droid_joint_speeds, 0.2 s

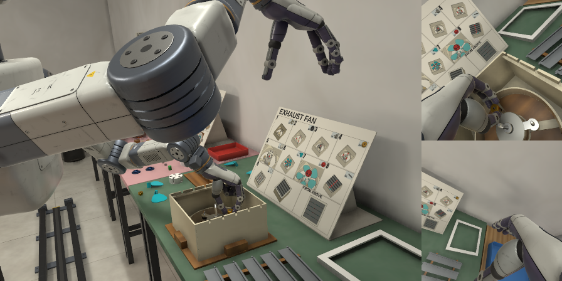R joints 101 29 -66 86 -114 99 -129, 623 -123 1260, 0 0 -100, 100 0 0, 96, tips 15 -12 123, 21 106 124, 4 106 125, -13 107 122, -28 104 102. L joints 26 33 -42 114 19 -78 50, 526 133 864, 1 -10 -99, -100 3 -1, 11, tips 15 -32 123, 24 -59 125, 6 -59 125, -10 -41 65, -21 -39 58. Torso joints 729. Base. Camera 353 -762 1346, 14 95 -29, 98 -17 -8

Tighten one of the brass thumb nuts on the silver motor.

[0.00, 0.00, 0.00, 0.00, 0.00, 0.00, 0.00, 0.00, 0.000, 0.000, 0.000, 0.000, 0.000, 0.000, 0.000, 0.000, 0.000, 0.000, 0.000, 0.000, 0.000, 0.000, 0.000, 0.16, 0.25, -0.17, -0.06, 0.50, 0.47, -0.89, 1.00, 0.000, 0.000, 0.000, 0.000, 0.000, 0.000, 0.000, 0.000, 0.000, 0.000, 0.001, -0.007, 0.001, -0.001, -0.007, 0.000, 0.000, 0.000, 0.00]
